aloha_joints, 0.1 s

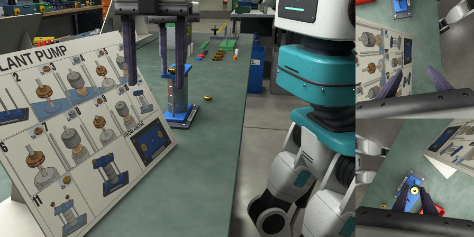R joints 105 13 -93 83 -76 92 -22, 467 -15 158, 0 0 -100, 100 4 0, 35. L joints 113 37 -103 74 -73 96 -76, 543 248 196, 0 0 -100, -92 38 -1, 80. Torso joints 356. Base. Camera 614 889 363, -16 -92 -36, -98 17 0
[1.968, 0.641, -1.790, 1.299, -1.272, 1.673, -1.323, 0.62, 1.832, 0.220, -1.618, 1.445, -1.323, 1.614, -0.389, 0.27, 0.356, 0.000, 0.000, 0.000]

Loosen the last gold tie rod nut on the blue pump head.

[1.968, 0.642, -1.790, 1.299, -1.272, 1.673, -1.323, 0.62, 1.852, 0.219, -1.645, 1.444, -1.299, 1.595, 0.076, 0.27, 0.356, 0.000, 0.000, 0.000]
